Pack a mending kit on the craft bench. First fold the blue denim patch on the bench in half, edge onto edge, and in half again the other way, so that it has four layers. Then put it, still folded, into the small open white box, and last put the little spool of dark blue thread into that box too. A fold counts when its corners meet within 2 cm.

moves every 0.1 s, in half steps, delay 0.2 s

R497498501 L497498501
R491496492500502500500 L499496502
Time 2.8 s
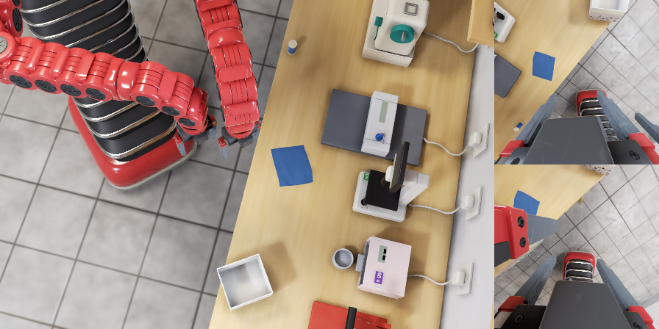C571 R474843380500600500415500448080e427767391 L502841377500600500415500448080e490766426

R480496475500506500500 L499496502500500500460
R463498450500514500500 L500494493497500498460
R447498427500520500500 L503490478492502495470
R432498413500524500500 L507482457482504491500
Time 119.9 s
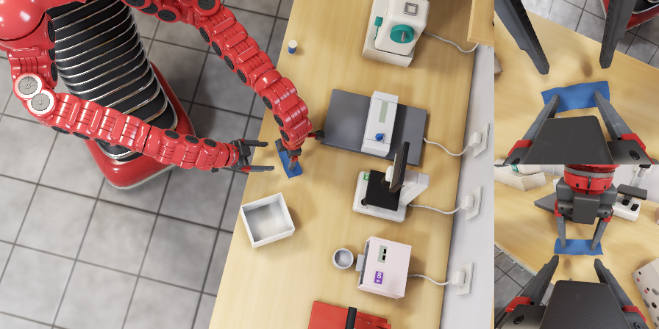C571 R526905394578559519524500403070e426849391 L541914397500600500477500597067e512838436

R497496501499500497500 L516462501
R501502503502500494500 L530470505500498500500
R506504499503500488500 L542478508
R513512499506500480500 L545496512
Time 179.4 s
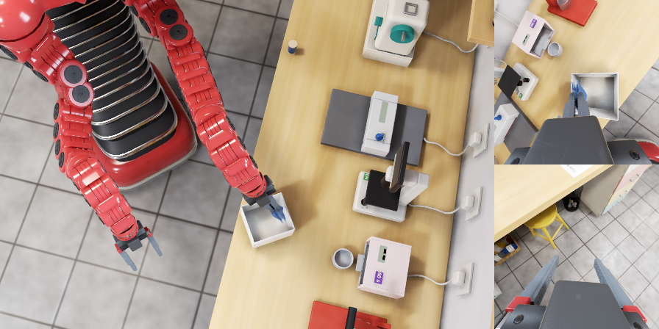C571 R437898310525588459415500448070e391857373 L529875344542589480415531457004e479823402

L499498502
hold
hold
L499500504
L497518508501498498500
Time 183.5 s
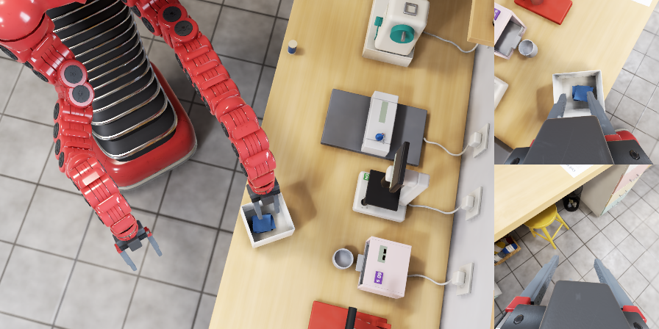C571 R437897310525588459415500448070e391857373 L524881342516594469406505465040e490823407

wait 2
L492514495497502501480
L484536485492504502500
L479566474489504502500
L479586470489504502500
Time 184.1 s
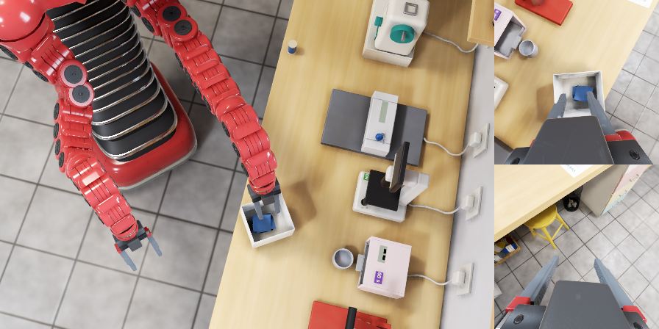C571 R437897310525588459415500448070e391857373 L524881342516594469406504465040e490822407

L482596476493502503500
L488590482
L494570491
L497556498
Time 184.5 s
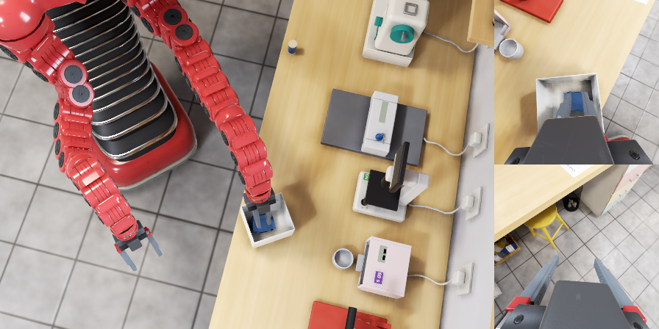C571 R437897310525588459415500448070e391857373 L520895336513592464405501468020e489833406

L499538502
L501532506498500499500
L504524505
L504522505
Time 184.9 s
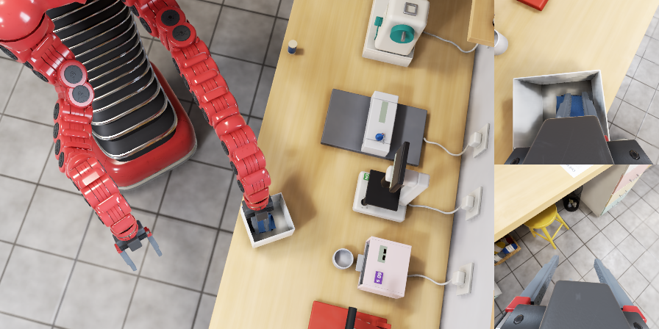C571 R437897310525588459415500448070e391857373 L520907335513592463405500468020e488836405

L501514506
hold
hold
hold
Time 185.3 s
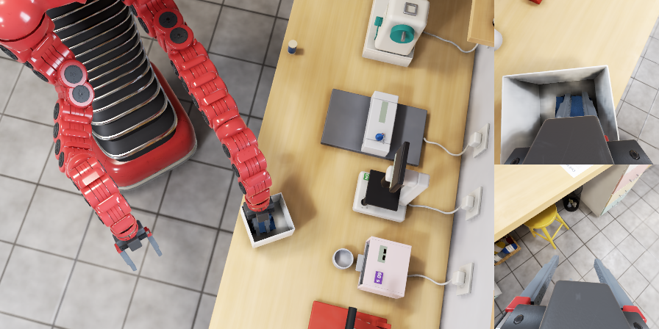C571 R437897310525588459415500448070e391857373 L521911335513592462405500468020e488839404

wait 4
L497500505
hold
hold
hold
